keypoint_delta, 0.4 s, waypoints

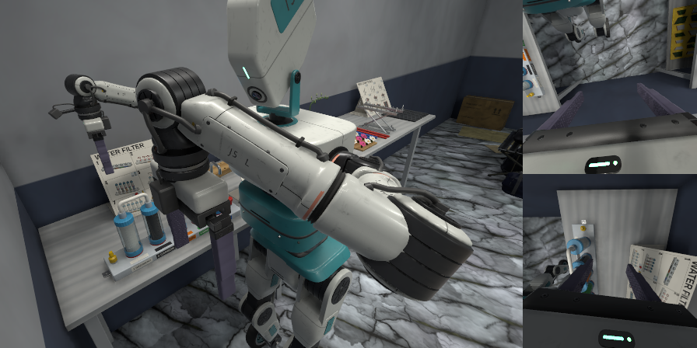R -526 401 821, 0 100 1, -54 0 84, 80. L -104 330 318, 0 100 0, 66 0 -75, 128. Base. Camera 1516, -1 48 88, 100 2 0

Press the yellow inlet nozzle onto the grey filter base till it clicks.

R508477513533500465465499535
